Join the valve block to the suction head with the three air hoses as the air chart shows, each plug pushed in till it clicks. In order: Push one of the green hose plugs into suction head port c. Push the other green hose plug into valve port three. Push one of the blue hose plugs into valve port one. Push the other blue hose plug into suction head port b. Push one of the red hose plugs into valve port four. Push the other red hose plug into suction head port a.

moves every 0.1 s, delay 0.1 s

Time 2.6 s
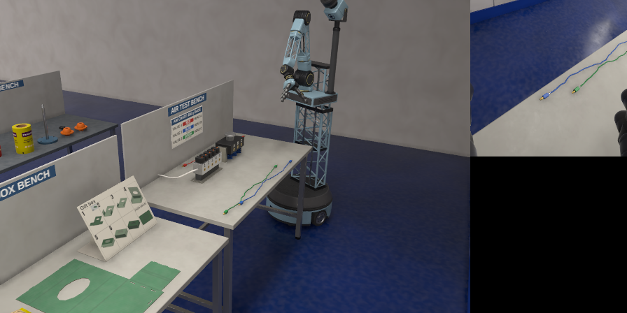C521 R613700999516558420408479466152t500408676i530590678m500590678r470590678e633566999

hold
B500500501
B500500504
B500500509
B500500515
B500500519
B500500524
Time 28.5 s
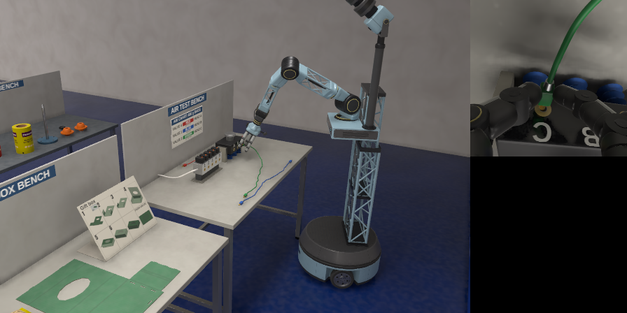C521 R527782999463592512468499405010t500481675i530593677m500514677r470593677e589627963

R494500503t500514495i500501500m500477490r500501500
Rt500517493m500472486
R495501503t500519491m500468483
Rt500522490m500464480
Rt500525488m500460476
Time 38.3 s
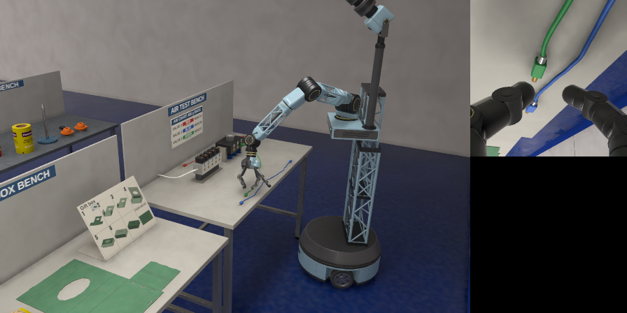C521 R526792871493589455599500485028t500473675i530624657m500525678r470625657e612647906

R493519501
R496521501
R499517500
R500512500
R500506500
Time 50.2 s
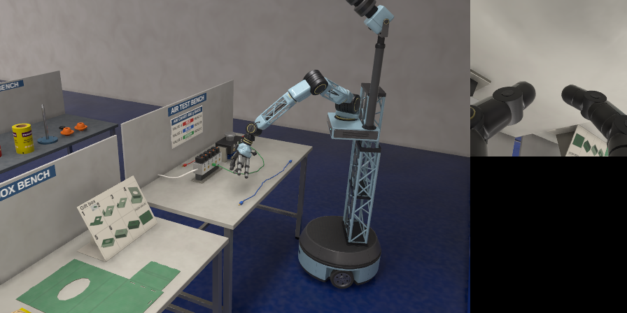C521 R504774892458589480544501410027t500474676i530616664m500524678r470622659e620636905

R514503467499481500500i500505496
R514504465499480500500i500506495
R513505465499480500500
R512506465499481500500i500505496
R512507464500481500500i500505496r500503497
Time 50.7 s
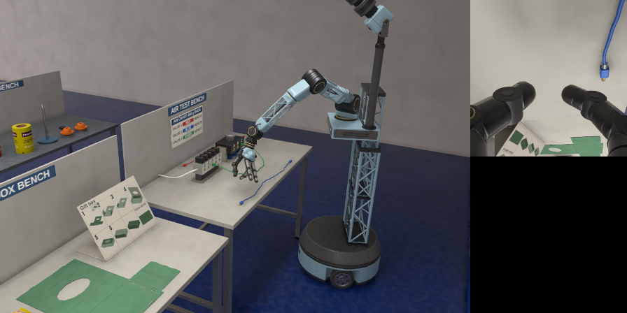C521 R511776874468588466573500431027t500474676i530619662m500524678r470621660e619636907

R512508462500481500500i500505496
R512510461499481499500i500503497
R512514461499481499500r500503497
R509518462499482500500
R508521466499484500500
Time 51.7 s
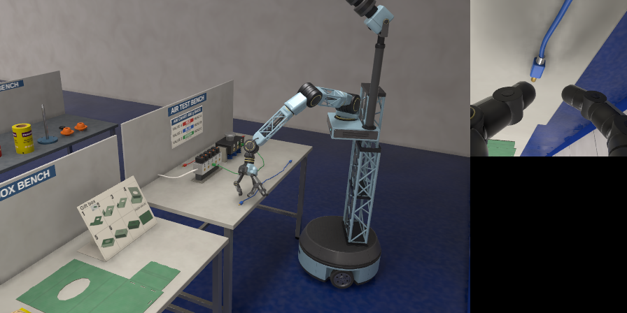C521 R519791844488588455596500473027t500474676i530624657m500524678r470617663e613655902

hold
Rr500505496
Rr500506495
R497503500
R493510499500499500500r500505496
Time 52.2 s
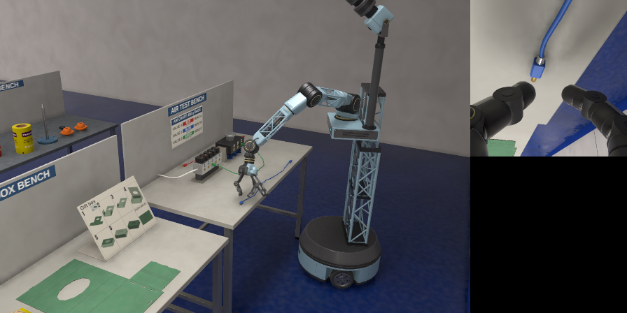C521 R519791844487588454596500473027t500474676i530624657m500524678r470618663e613655902

R491517499r500505496
R493521499r500505496
R497520500500500501500r500503497
R499516500
R500510500r500502498
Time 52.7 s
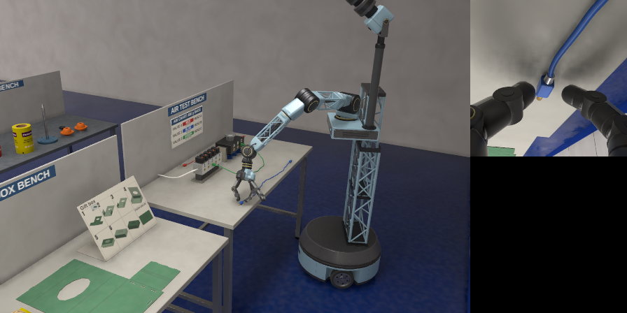C521 R516800844488588455596500474027t500474676i530624657m500524678r470623658e610663902

hold
hold
Rt500501500m500498500
R500501500500501500500t500504500m500495500
hold
Rt500504500m500495500
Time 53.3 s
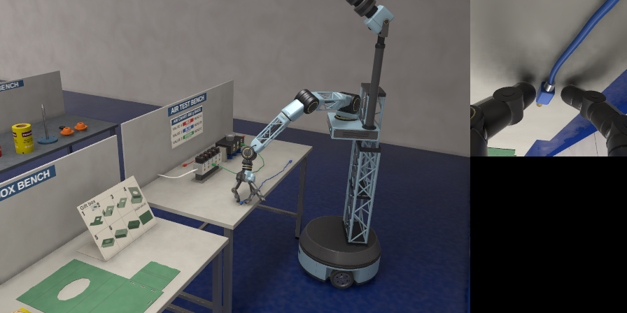C521 R516801844487588455596500473025t500475676i530624657m500523678r470625657e609665902

Rt500505500m500495500
Rm500495500
Rt500505500m500495500
Rt500501500m500498499
Rt500512496i500497503m500482492r500496503
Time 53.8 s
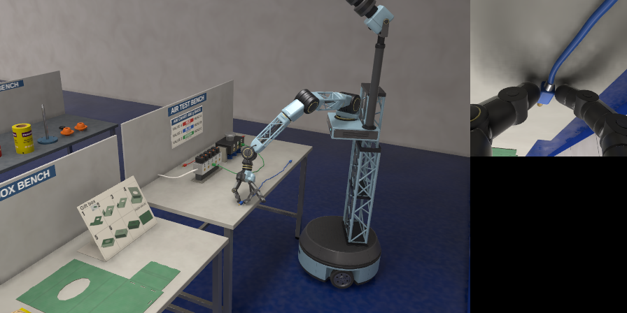C521 R516801844486588455596501473014t500479676i530624657m500517679r470625657e609665902

R500500500t500523489i500493506m500466481r500493506
R501495500t500531483i500493506m500456472r500493506
R500488501t500528486i500492506m500460476r500492506
R500479501t500522490i500492506m500466482r500492506
R500475501t500516493i500492506m500474487r500492506
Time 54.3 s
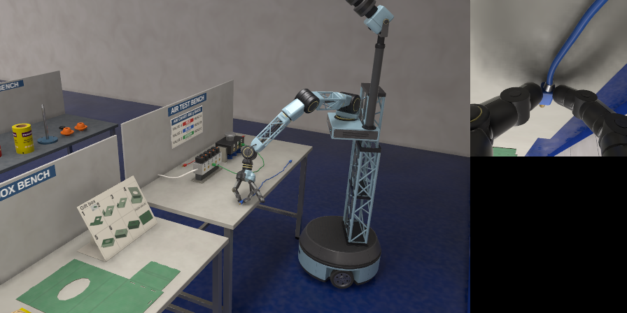C521 R516799844487588455596500473009t500482675i530617663m500514677r470617663e610663902

R501475500500499499500t500513495i500492505m500479491r500492505
R500477500i500492505r500492505
R499486501i500492505r500492505
R500495500i500492505r500492505
hold
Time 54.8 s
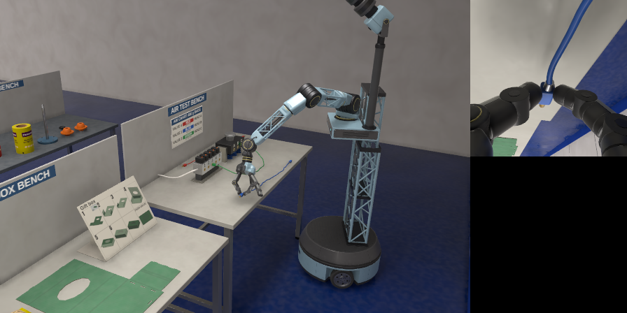C521 R516788844488588454596500473010t500481675i530605671m500514677r470605672e612656902

hold
hold
R496492508500505500500
R492486516500511500500
R490483523500516500500t500515494i500500499m500477489
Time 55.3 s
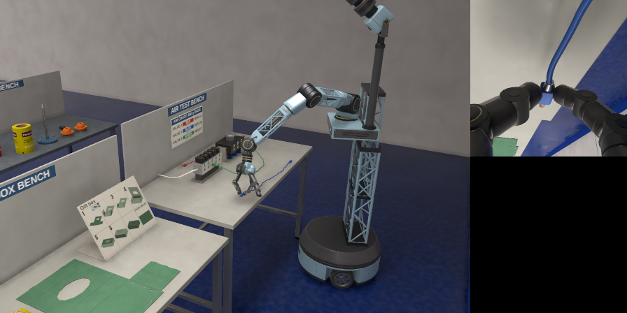C521 R515787845487588455596500471010t500481675i530599675m500514677r470599675e613655902

R490486527500519500500t500518492m500472486
R488488527500519500500t500521490i500499500m500468483r500500499
R488490527501519500500t500524489i500496501m500464480
R488492527501519500500t500527487i500496502m500460477r500499500
R489494526501519500500t500529485m500457473r500496501
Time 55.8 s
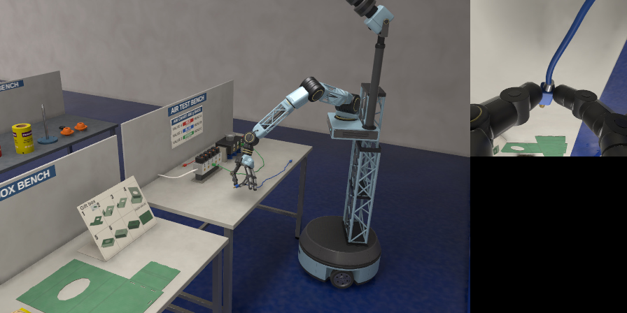C521 R509780858473588461582499442010t500481675i530598675m500514677r470598675e616646903

R489495525500519500500
R488494524500520500500
R488496524501520500500
R489497523501519500500
R488498523501519500500
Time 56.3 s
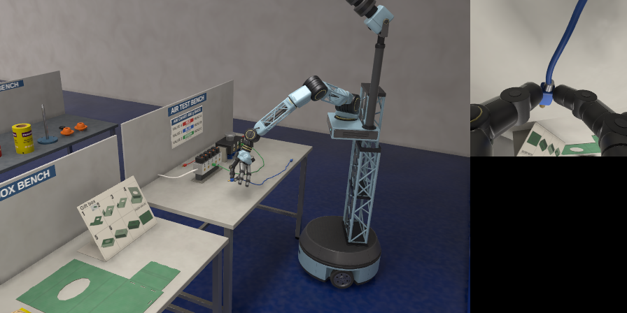C521 R503777872462588473556499417009t500482675i530595676m500514677r470594676e621645900

R487498524501519500500
R487499523501519500500
R487499523500519501500
R486500523500519501500
R484500524500520500500
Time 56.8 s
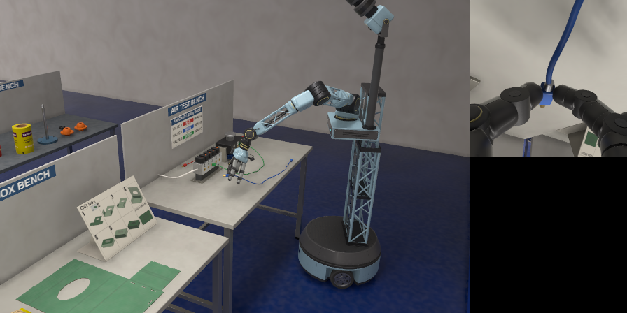C521 R496777884455589488525499403009t500482675i530595676m500514677r470594676e624651894

R484502524501520500500
R483503524501519500500
R481504524500519500500
R478505525500519500500
R475507525501517500500
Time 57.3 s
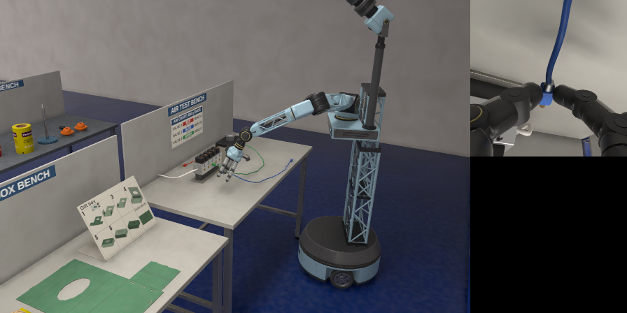C521 R487778897454589504489499401009t500482675i530595676m500514677r470594676e624666890

R474508522500514500500
R477508518500508501500
R482507513500503501500t500527487i500499500m500460476r500500501
R490503507t500527486m500459475
Rt500523489i500498501m500465480r500498501
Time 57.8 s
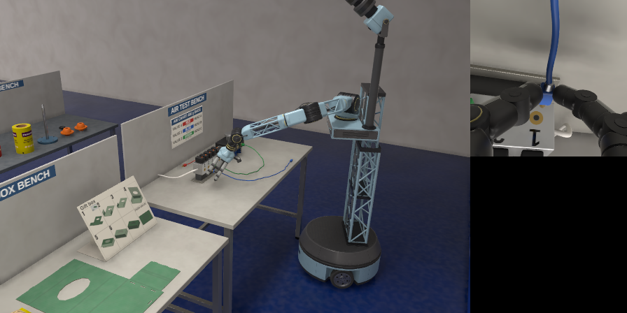C521 R476782908456589514469500405009t500482675i530594676m500514677r470594676e615680894

Rt500518492i500495502m500472486r500494502
Rt500513495i500496502m500480491r500496502
Ri500499500r500499500
R498500501i500502499r500502499
R491500505
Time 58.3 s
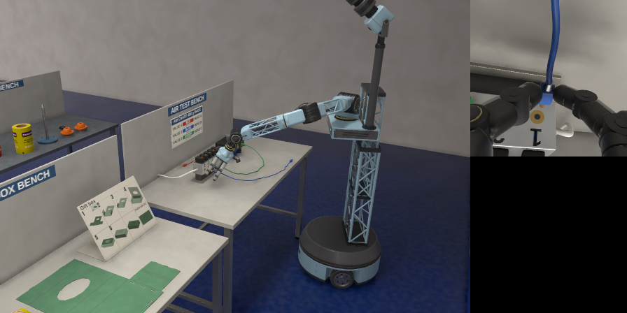C521 R475782909456589514469500405010t500481675i530590678m500514677r470590678e614681895

R484501509i500503499r500503499
R481501511
R483500509
R487499507500501500500
R491500504
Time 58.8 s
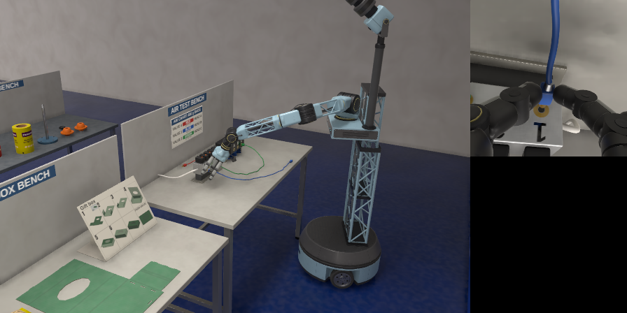C521 R467782912456589514469500405010t500481675i530594677m500514677r470594677e608684900

R493500503
R495499503
R497499502
R498500502t500517493m500475488r500501500
Rt500520491i500501499m500470485
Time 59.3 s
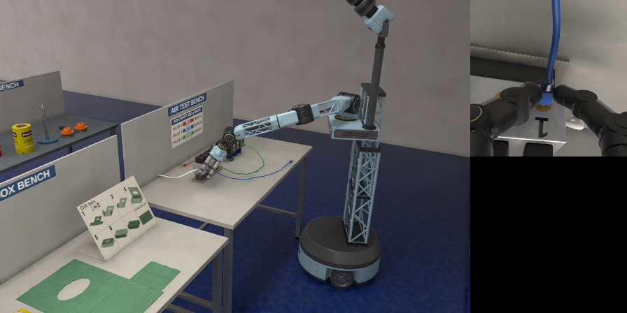C521 R464782914456589515468500405010t500481675i530594677m500514677r470594677e605686903

Rt500523490m500466482
R498500502t500527487m500460477
R495500503t500529485m500457473
R492501505
R490501506
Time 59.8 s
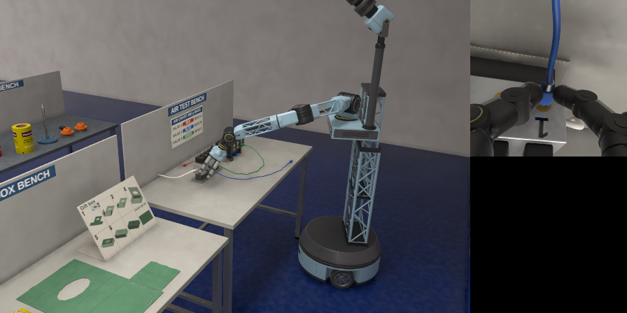C521 R464782914456589515468500405009t500482675i530595676m500514677r470595677e605686903

R491501506
R490501506
R490502507
R491502506
hold
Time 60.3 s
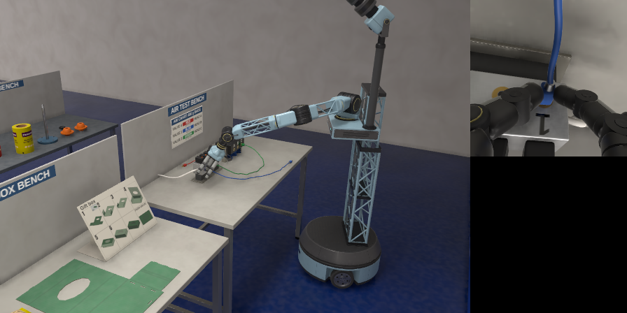C521 R462783915457589515468500405009t500483674i530595676m500515677r470595677e602687906

hold
hold
R498500503
R502499501
R503499500
R502499501
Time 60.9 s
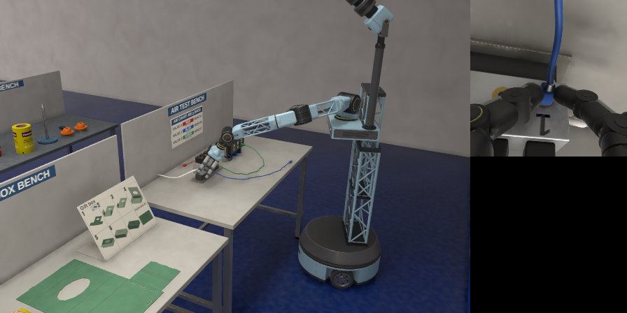C521 R462783915456589515468500405009t500483674i530595676m500515677r470595677e603687905

hold
R501499501
Rt500521490m500465481
R501499500500499500500t500507497m500487495
R500499501t500499500m500500501
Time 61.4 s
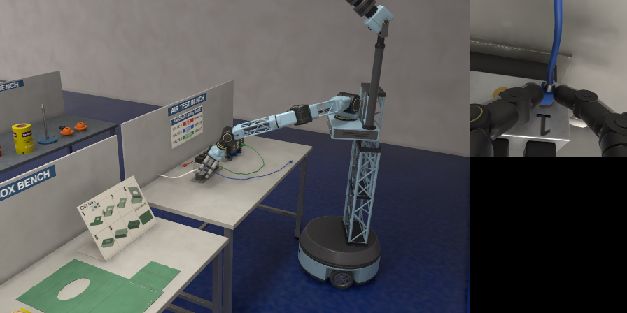C521 R462783915456589515468500405009t500483674i530595676m500515677r470595677e603687905

R500499501500499500500m500501500
R500499502
Rt500500499m500500499
Rt500497500i500502499m500502499r500502499
Rt500492500i500511495m500507499r500511494
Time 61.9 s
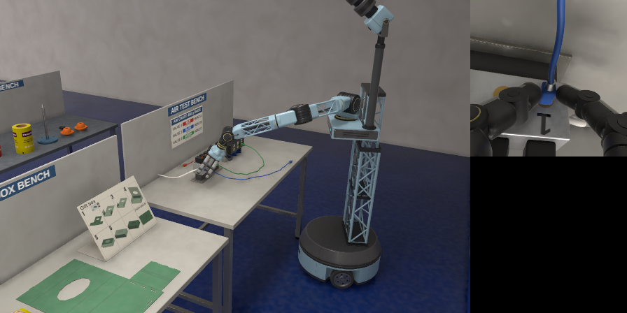C521 R462782915456589514470500405014t500481675i530595676m500518678r470595677e603686905

Rt500492501i500516491m500508500r500517491
Rt500495501i500517490m500505500r500519489
Ri500516489r500515490
R502497499500501500500i500512492
R505493497i500509493r500506495
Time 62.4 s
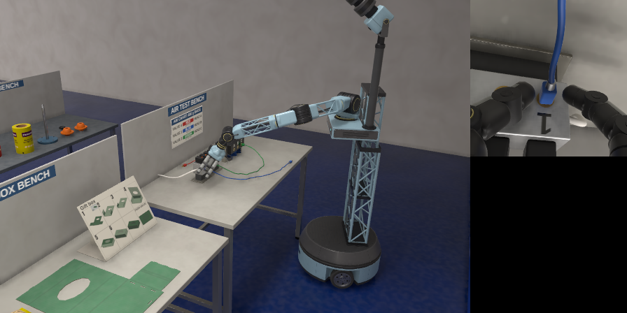C521 R462782915456589514470500405028t500473675i530612667m500525678r470614666e603686905

R508488496500501500500i500506495r500505495
R512485496r500505496
R520485499500502500500r500505496e517481485
R531487502500505499500e523477481
R542490509500509499500
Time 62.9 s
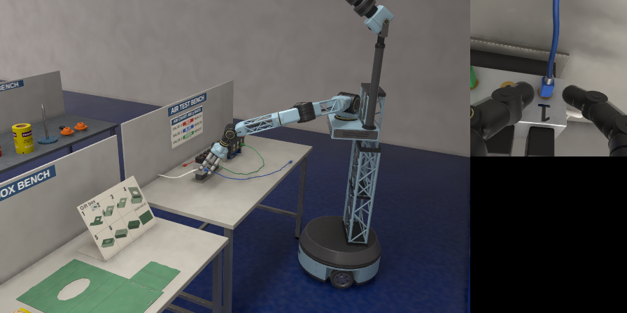C521 R466777914456589514468500405029t500473675i530624658m500525678r470620661e609680900

R550494515500513499500
R554497519500515499500r500501499
R553497522501516499500
R552499525501517498500
R551501526500518498500
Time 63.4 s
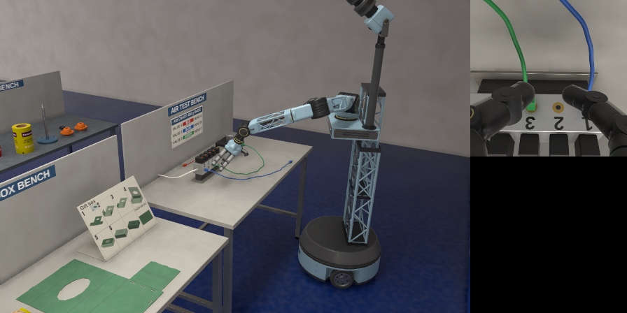C521 R493773921460589523448499414029t500473675i530624657m500525678r470625657e627671886

R550501527500519498500
R550501528501519499500
R549501529501519499500e525501488
R549502530500519498500
R548502532500519498500
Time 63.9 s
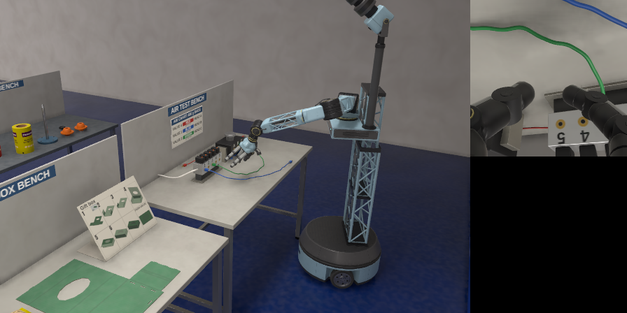C521 R520773935470589533424499435029t500473675i530624657m500525678r470625657e643669878

R548502533500520498500
R548503532500520498500
R547504533500520499500
R546504534500520499500
R546504534500520499500
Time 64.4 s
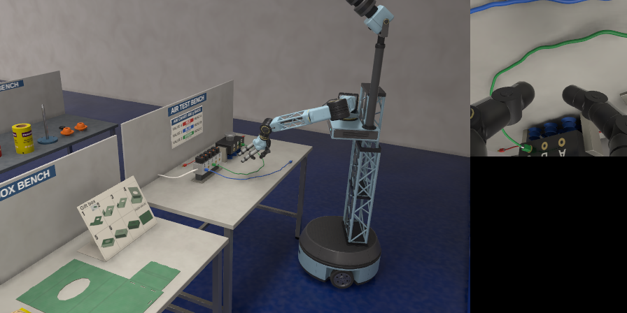C521 R545775952484590540406499465029t500473675i530624657m500525678r470625657e652669875

R545505534500519499500
R545506535500519498500
R545506535500518498500
R544506536500518499500
R544507536499518499500
